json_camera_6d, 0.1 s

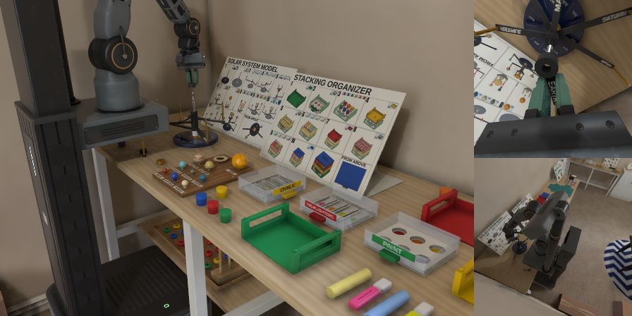R -160 -279 1553, 8 93 36, -99 5 9, 12. Base. Camera 1285, -2 -93 -37
{"arm": {"position": [-0.160, -0.279, 1.553], "rotation": [-0.066, 0.370, -0.927, -0.995, 0.047, 0.090], "gripper": 0.012}, "base": [0.000, 0.000, 0.000]}

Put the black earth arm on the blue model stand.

{"arm": {"position": [-0.158, -0.273, 1.555], "rotation": [-0.066, 0.369, -0.927, -0.995, 0.046, 0.090], "gripper": 0.000}, "base": [0.000, 0.000, 0.000]}
